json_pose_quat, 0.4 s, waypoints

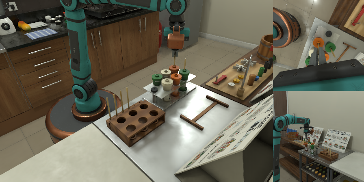R 687 68 187, 0 0 -100, 94 34 -1, 5. Camera 997 -751 570, -46 69 -56, 85 52 -5
{"arm": {"position": [0.687, 0.068, 0.187], "rotation": [0.001, -0.574, -0.819, 0.002], "gripper": 0.005}}

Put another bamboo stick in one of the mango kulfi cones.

{"arm": {"position": [0.687, 0.068, 0.167], "rotation": [0.000, -0.574, -0.819, 0.001], "gripper": 0.000}}
